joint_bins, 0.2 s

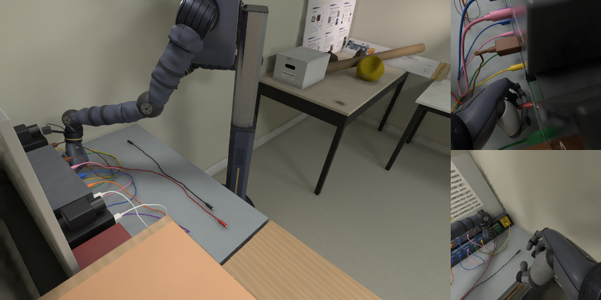R joints -42 4 11 125 73 -54 -9, 280 -124 223, 3 85 -53, 100 -4 0, 15, tips 17 25 106, 18 68 107, 6 44 74, -10 40 66, -21 39 59. L joints 25 7 -2 53 -16 -77 163, 565 362 49, 58 12 -81, 74 -49 46, 0, tips 14 -36 105, 20 -56 108, 7 -45 62, -10 -43 56, -22 -42 51. Torso joints 881. Base. Camera -91 1106 786, 4 -81 -59, -99 -9 6

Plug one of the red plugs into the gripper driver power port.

128 128 128 128 128 128 128 39 128 128 128 128 128 128 128 128 128 128 128 128 128 128 128 128 128 128 128 128 128 128 0 128 128 128 128 128 128 128 128 128 128 128 128 128 128 128 128 128 128 128
